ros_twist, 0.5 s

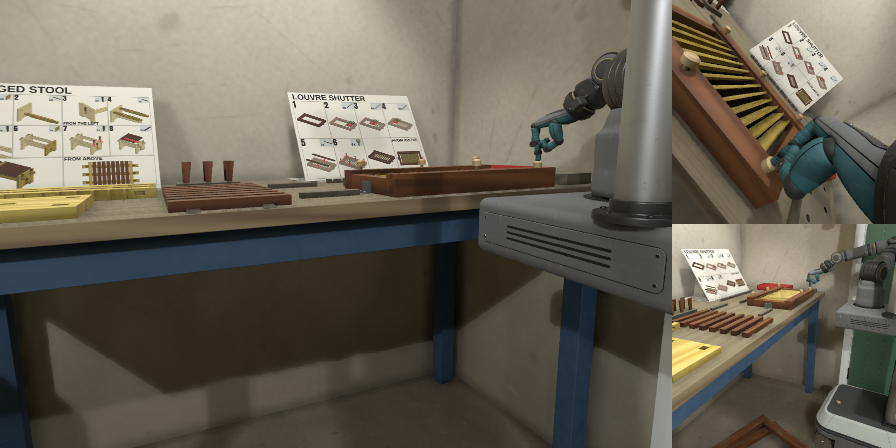R 428 -147 867, 20 5 -98, 95 23 21, 0, tips 18 37 67, 15 39 104, 5 37 62. Base. Camera -389 582 893, 94 -29 -17, -30 -95 -2

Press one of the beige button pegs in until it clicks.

twist: {linear: {x: -0.001, y: 0.017, z: 0.043}, angular: {x: 0.00, y: 0.00, z: 0.00}}
gripper: {position: 0.000}
thumb: {thumb_x: 0.000, thumb_y: 0.000, thumb_z: 0.000}
index: {index_x: 0.000, index_y: 0.003, index_z: 0.001}
middle: {middle_x: 0.000, middle_y: 0.000, middle_z: 0.000}
cmd_vel: {linear: {x: 0.000, y: 0.000}, angular: {z: 0.000}}
